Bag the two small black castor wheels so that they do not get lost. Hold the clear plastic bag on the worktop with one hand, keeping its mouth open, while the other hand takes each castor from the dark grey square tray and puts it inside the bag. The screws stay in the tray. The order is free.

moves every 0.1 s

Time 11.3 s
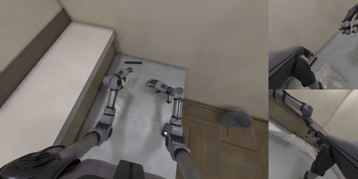C569 R536684324452583528428444542096t515488623i526605624m505606625r484606622l460602603e557650226 L485680353525591532444541428096t515512623i526395624m505394625r489460569l473463561e452652241

Ll500500497
Rt514509502i501506498m500503500
Rt545535498i502518491m500514497r499507498l500501499
Rt559565481i503527484m500523494r498516493l499504497
Rt540585461i503530477m500534485r497530483l497512491
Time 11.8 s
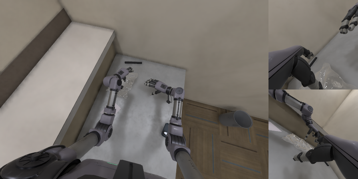C569 R536684324452583528428444542086t561521621i528622616m505620623r483614619l460601603e557650226 L485680353525591532444541428096t515512623i526395624m505394625r489460567l473463559e452652241

Rt500581454i502519484m500528484l496519484
Rt479552469m500520484r498519485l496517484
Rt481522488m500509492r499509491l498510490
Rt491503501i499492507m500498502
Rt496489509i496464524m500462521r502484512l501497502
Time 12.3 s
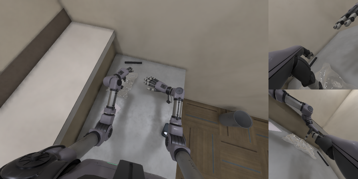C569 R536684324452583528428444542026t559600577i529635606m505647608r480643599l456620589e557650226 L485680353525591532444541428096t515512623i526395624m505394625r489460567l473463559e452652241

Rt490475513i493432527m500413510r507431519l508464516
Rt479462509i492422514m500406472r508403486l515428500
Rt467456498i495447502m500438453r506423451l515428467
Rt474467495r502467455l508459458
Rt486483494i499493498
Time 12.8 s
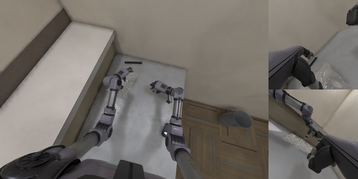C569 R536684324452583528428444542000t530549586i520546624m505544580r489539571l473537566e557650226 L485680353525591532444541428096t515512623i526395624m505394625r489460567l473463559e452652241

Rt493494495i500501500m500499494r500500494
Rt495499496i500499500m500500495r500501495l500500495 L500501501t500499500i500501500m500501500
R497505505500498501500t498499498l500501496 L497507508496499503500t500496501i500504501m500505500
R494510510501496501500m500500499 L493513517491497507500t500492501i499507501m500508500
R492511514501495501500t499500498 L491515523489496508500t500490501i499509501m500510500
